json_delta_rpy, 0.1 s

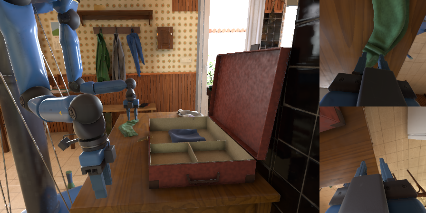R 382 -461 59, 9 -1 -100, -5 -100 0, 40. L 395 231 34, 1 0 -100, -100 10 -1, 36. Base. Camera 518 -887 388, 5 97 -24, 100 -6 -2

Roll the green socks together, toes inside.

{"left": {"position": {"x": -0.4, "y": 0.2, "z": 1.3}, "rotation": {"roll": -0.2, "pitch": 0.0, "yaw": 3.8}}}
